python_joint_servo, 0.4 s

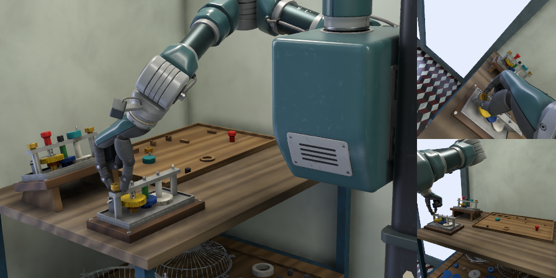R joints 107 7 -108 114 -119 76 -74, 445 137 95, 0 0 -100, 99 14 0, 7, tips 14 32 125, 16 62 126, 6 45 71, -10 41 64, -21 40 57. Torso joints 632. Camera -472 956 518, 62 -74 -27, -77 -64 -3
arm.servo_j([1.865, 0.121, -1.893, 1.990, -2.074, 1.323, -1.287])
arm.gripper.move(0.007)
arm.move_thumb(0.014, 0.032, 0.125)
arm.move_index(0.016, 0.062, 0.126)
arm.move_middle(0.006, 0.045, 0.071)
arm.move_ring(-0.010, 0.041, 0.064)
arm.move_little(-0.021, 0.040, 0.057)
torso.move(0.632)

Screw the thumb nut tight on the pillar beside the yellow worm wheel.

arm.servo_j([1.865, 0.119, -1.892, 1.989, -2.073, 1.323, -1.286])
arm.gripper.move(0.015)
arm.move_thumb(0.009, 0.028, 0.125)
arm.move_index(0.021, 0.067, 0.126)
arm.move_ring(-0.010, 0.041, 0.063)
arm.move_little(-0.021, 0.040, 0.058)
